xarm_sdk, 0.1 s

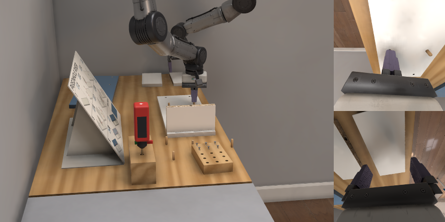R 251 -279 845, -2 -3 -100, -69 -72 4, 94. L -23 -16 831, 0 0 -100, 81 59 0, 0. Base. Camera -1131 1452 1477, 61 -71 -36, -76 -65 -1
right.set_servo_cartesian([251.2, -279.3, 845.1, 177.8, -0.3, -43.5])
right.set_gripper_position(850)
left.set_servo_cartesian([-22.8, -16.5, 830.8, -179.9, 0.1, 126.1])
left.set_gripper_position(0)
base.move(0.0, 0.0, 0.0)

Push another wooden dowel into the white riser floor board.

right.set_servo_cartesian([264.3, -285.0, 829.0, 171.8, 0.0, -43.5])
left.set_servo_cartesian([-21.8, -16.4, 842.8, -179.9, 0.2, 126.1])
left.set_gripper_position(2)
base.move(-0.1, 0.0, 0.0)
